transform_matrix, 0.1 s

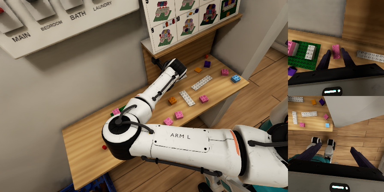R 299 -197 282, 0 0 -100, 0 -100 0, 128. L 511 312 40, 44 20 -87, 43 -90 0, 46. Base. Camera 81 463 652, 56 -13 -82, -39 -91 -13
right matrix: 1.000 -0.002 0.002 0.299 -0.002 -1.000 -0.003 -0.197 0.002 0.003 -1.000 0.282; gripper: 0.128
left matrix: 0.791 0.426 0.440 0.511 0.373 -0.905 0.204 0.312 0.485 0.003 -0.874 0.040; gripper: 0.046
base: 0.000 0.000 0.000

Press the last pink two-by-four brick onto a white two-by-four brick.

left matrix: 0.791 0.424 0.441 0.513 0.373 -0.905 0.203 0.314 0.485 0.003 -0.874 0.028
